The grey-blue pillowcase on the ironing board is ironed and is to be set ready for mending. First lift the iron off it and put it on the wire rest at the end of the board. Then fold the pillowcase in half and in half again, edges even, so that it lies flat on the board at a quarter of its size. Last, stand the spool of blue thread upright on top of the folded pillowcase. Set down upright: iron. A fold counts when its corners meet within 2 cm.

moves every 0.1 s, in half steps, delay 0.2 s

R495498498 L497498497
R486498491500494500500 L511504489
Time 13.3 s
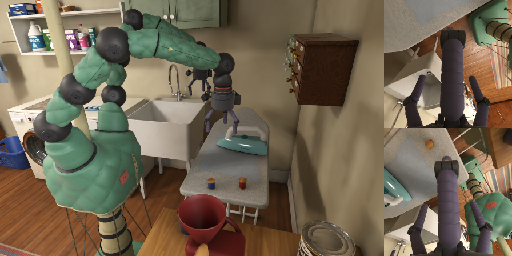C524 R523590453500600500470500405102e439507429 L507589568500600500470500405102e426489558

R467498481500486500500 L530512478500500500494
R439498466500476500500 L553524460
R417496453500466500497 L577532444500500500491
R403498444500458500500 L590540435
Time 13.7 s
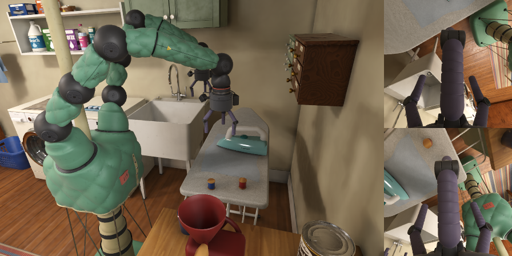C524 R521590451500600500475500403102e438506428 L511590566500600500470500405099e428490558

R398498441500456500495 L598542432501500497496
R398498441500456500500 L600544431
R398496441500456500500 L600542431501498497497
R398496441500454500500 L599542429
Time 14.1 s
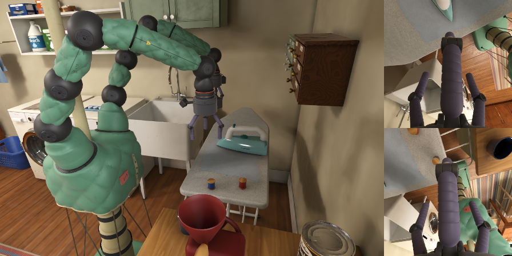C524 R505590442500600500499500400097e426497421 L527597555499600500470500405089e443497556

R397498439501454502500 L599542429499500498496
R397498439501456502500 L600544431499500498500
R397498439501456502496 L600542431
R398498441498456501500 L588538440
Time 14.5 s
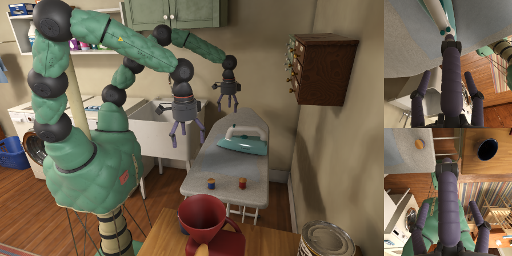C524 R488590431501600500526500404097e410490413 L545605543499600500471500404082e460507550

R397498439498456501495 L568530450
R398498441498456501500 L541518469
R398498441501456502500 L519506484
R398498441501456502500
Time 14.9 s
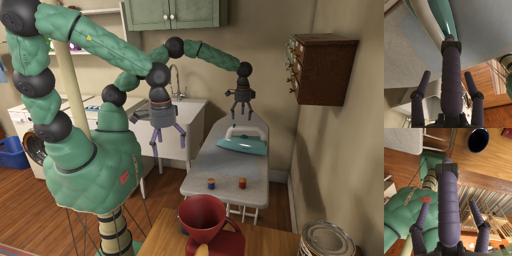C524 R471590421501600500551500414096e394486408 L560612534499600500471500404082e475521543

R399498441501456502500
R411498447498460501500
R430498459498470501500
R455498473498480501500
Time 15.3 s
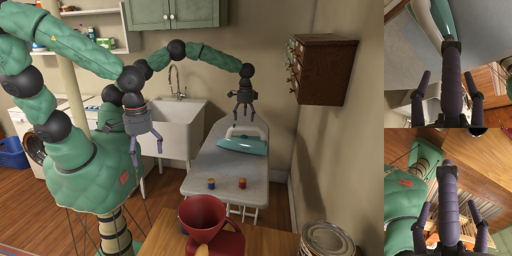C524 R453590411500600501572500431092e378484405 L562613533500600500471500404082e477524541

R477498485501490502497
hold
R497498497500500500500
hold
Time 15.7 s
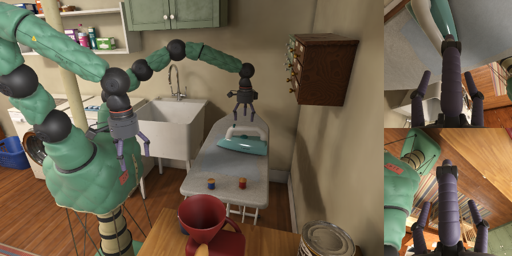C524 R446590407500600500580500440092e369484405 L562613533500600500471500404082e477524541

hold
hold
hold
hold
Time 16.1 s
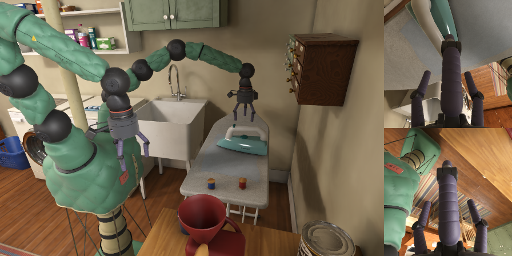C524 R446590407500600500580500439089e369484405 L562613533500600500471500404082e477524541

R497498497 L494496496
R494496496 L492494497
hold
hold
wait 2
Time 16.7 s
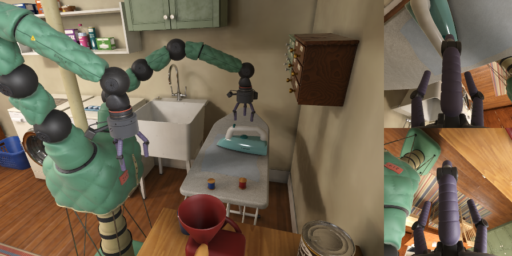C524 R446590407500600500580500439089e368484405 L561612532500600500471500404082e476523541

L497522499
L497546499
L496566500
L498568501
L497566499
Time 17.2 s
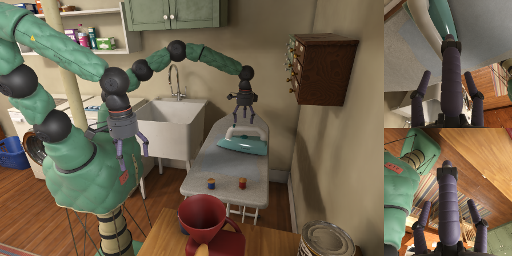C524 R446590407500600500580500439089e368484405 L562617532500600500471500404082e477525541

L496562500500500500488
L496550500
L496534500
L497514499501500497500
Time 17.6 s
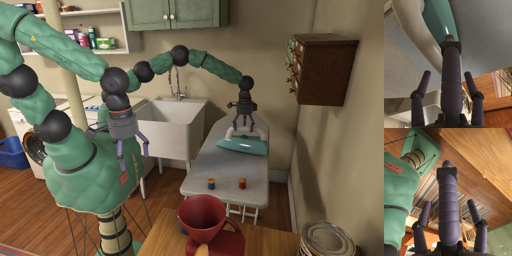C524 R446590407500600500580500439089e368484405 L562629533499600500471500404082e480530541

hold
hold
L497496497500500500477
hold
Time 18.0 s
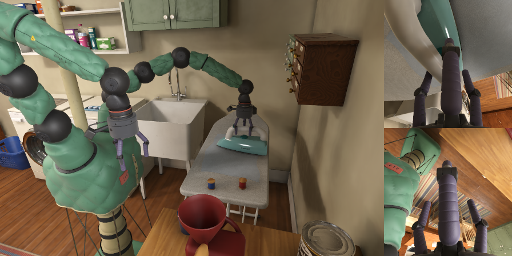C524 R446590407500600500580500439089e368484405 L562633533500600500471500404070e481533541

hold
hold
L495498498500500500476
hold
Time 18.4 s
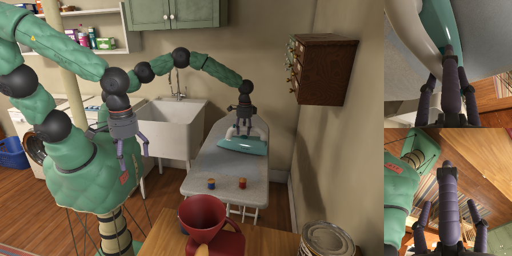C524 R446590407500600500580500439089e368484405 L562633533500600500471500404047e481533541

hold
hold
L495498498500500500490
L495498498500500500490
L495498498500500500490
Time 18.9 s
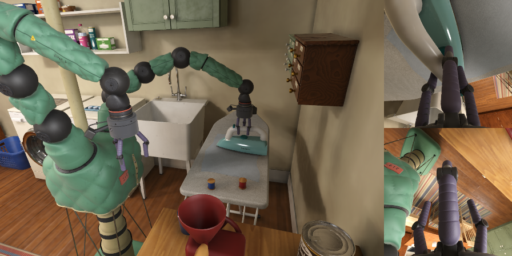C524 R446590407500600500580500439089e368484405 L562633533500600500471500404042e481533541

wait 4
L495470498
L494440496
L496404495
L499376496
L489368478
L477384453
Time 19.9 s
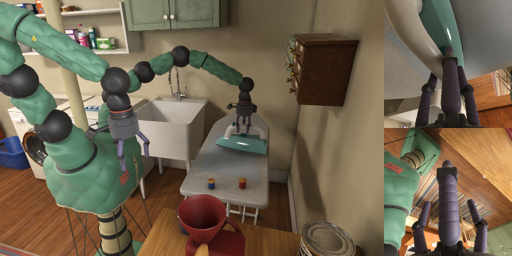C524 R446590407500600500580500439089e368484405 L561627532498600500471499404042e480530541

L465418417
L456452393
L446478377
L445486376
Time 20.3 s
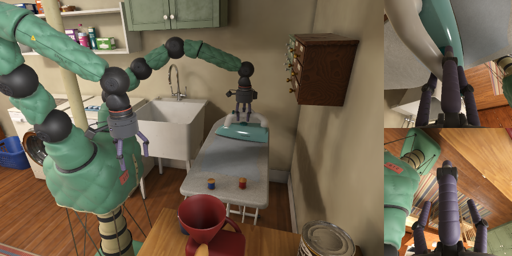C524 R446590407500600500580500439089e368484405 L559609526500600500471500404042e474520538

L445486376
L445486376
L444486374
L444488374
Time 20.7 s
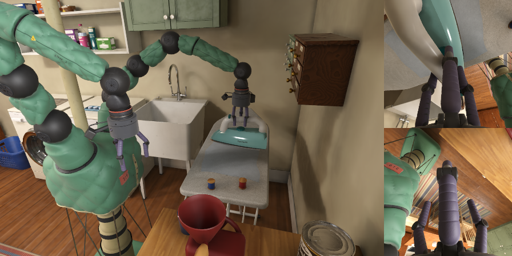C524 R446590406500600500580500439089e368484405 L550608504500600500471500404042e471514531

L444488374
L444490374
L444488374499502498500
L444488374
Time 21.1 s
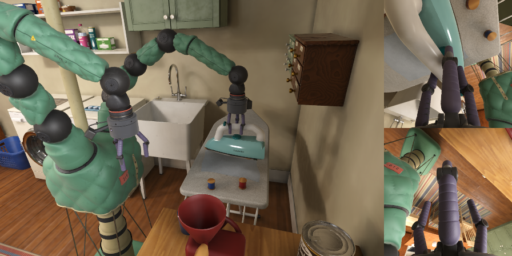C524 R446590406500600500580500439089e368484405 L542607483500600500471500404042e469512521

L444488374
L444488374
L445490376
L445488376
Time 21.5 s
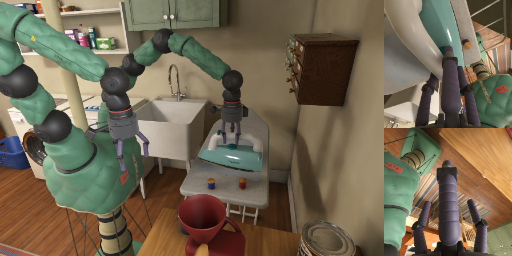C524 R446590406500600500580500439089e368484405 L533607461500600500470500404042e466511510

L445490376
L446492377
L451506390
L459524411
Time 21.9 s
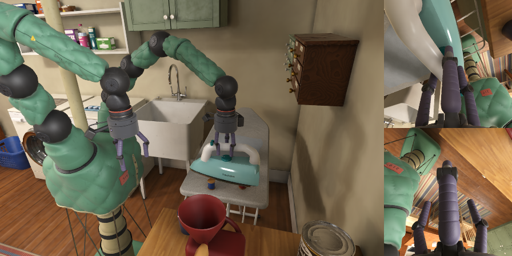C524 R446590406500600500580500439089e368484405 L524607439500600500470500404042e464514497

L472542440
L482554466
L492560486
L495564498
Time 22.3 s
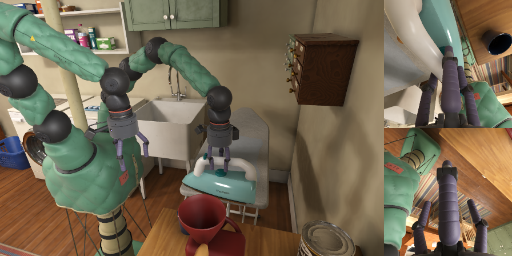C524 R446590406500600500580500439089e368484405 L517611422500600500470500404042e463519485

L496564501
L496562501
L497558499
L496552501
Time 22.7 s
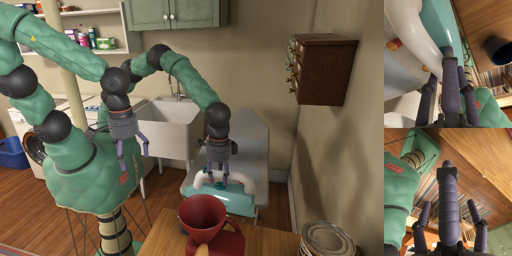C524 R446590407500600500580500439089e368484405 L516624420500600499470499405042e465525482

L498530501
L496510501
L497492499
hold
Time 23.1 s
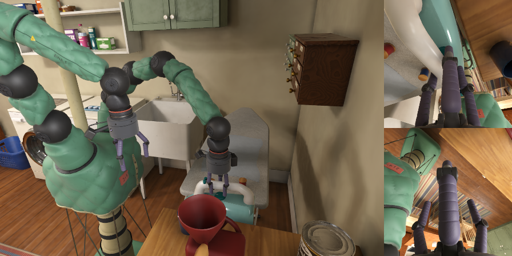C524 R446590406500600500580500439089e368484405 L516635420500600500470500405042e467530481

hold
L496490500502500499500
L497494499
L497498499
L497500499
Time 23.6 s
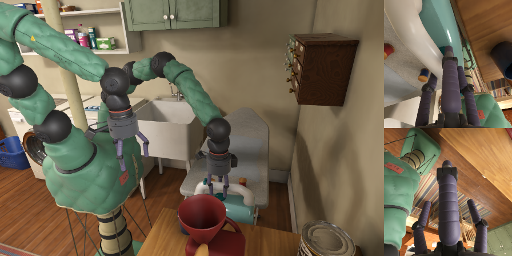C524 R446590406500600500580500439089e368484405 L517635420500600500470500405042e467531480

L496500501
L496500501
L496500500
L496502500
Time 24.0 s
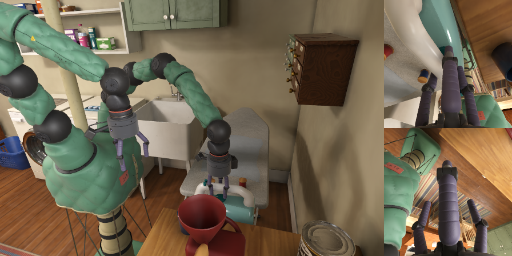C524 R446590406500600500580500439089e368484405 L517637420500600500470500405042e468532480

L496506500
L496510500
L496490500
L495490498
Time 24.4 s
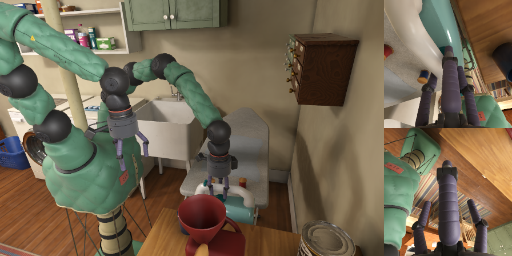C524 R446590407500600500580500439089e368484405 L517637420500600500470500405042e468532480

hold
hold
hold
hold
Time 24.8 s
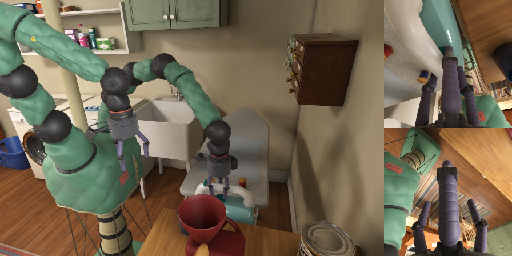C524 R446590406500600500580500439089e368484405 L517637420500600500470500404042e468532480

hold
L497492499
L497500499500500500518
hold
L497502499
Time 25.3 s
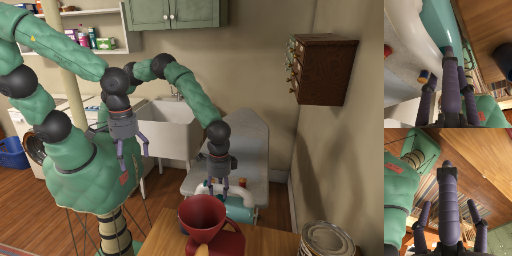C524 R446590406500600500580500439089e368484405 L517637420500600500470500405042e468532480

hold
hold
L494502500
hold
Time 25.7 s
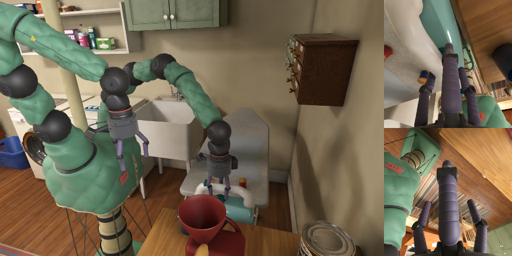C524 R446590407500600500580500439089e368484405 L517637420500600499470499405058e468532480

hold
L496496500502500499515
L496490500
L496468500
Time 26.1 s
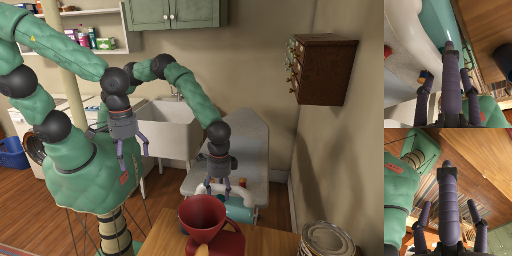C524 R446590407500600500580500439089e368484405 L517638420500600500470500405060e468532480

L497436499
L498408505
L498398518500498500500
L503412546500490500500
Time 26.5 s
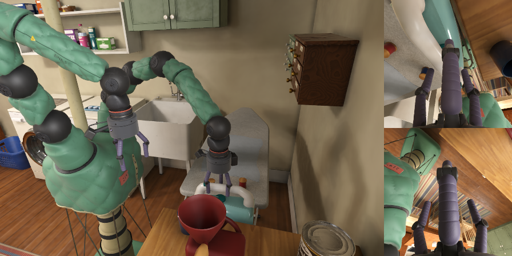C524 R446590406500600500580500439089e368484405 L517631420500600500470500405073e467530480

L511444582500476500500
L514476613503466501500
L516498629503462501500
L518506633502462499503
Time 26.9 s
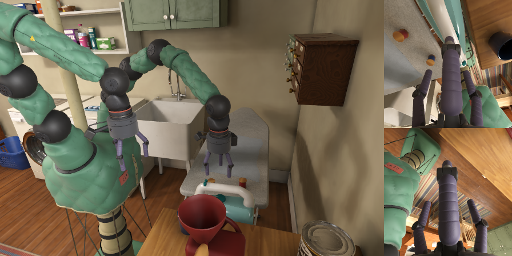C524 R446590406500600500580500439089e368484405 L518618430501600500478500402075e464520488

L516510633502462499500
R500504511 L518510635502462499505
R509512535 L516510635503462501500
R519522566 L518510635503462501500
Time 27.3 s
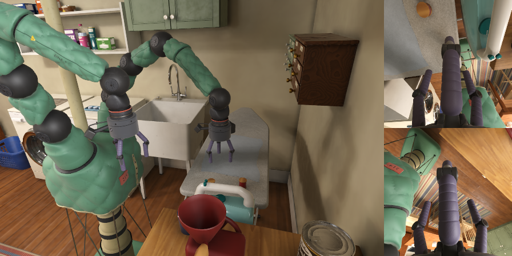C524 R446590407500600500580500439089e368484405 L521619453501600501501501400075e465514503

R529532592 L518510635502462499500
R536538608 L518510633502462499500
R537542617 L516508633502462499500
R538542618 L516510633503462501503
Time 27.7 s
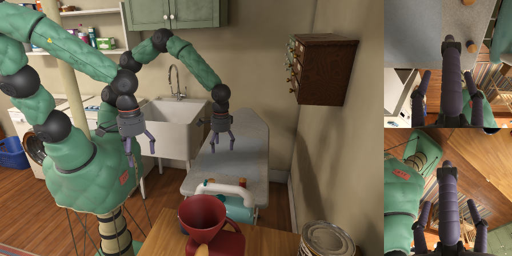C524 R450594418500600500580500439089e374484406 L525621476500600501524501403080e465511517

R540542618 L516510633503462501500
R545542615 L518510635502462499500
R551544613 L518508635504462499500
R557544609 L516508633504462499500
